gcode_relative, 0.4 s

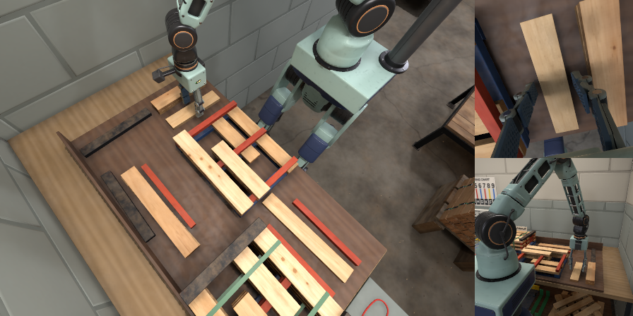R 415 -231 867, -1 1 -100, -2 -100 -1, 59. Base. Camera 686 197 1535, -34 -25 -91, -73 68 8

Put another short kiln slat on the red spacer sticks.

G91 G1 X-0.2 Y0.0 Z-8.3 A0.0 B0.0 C-0.1 S59.3
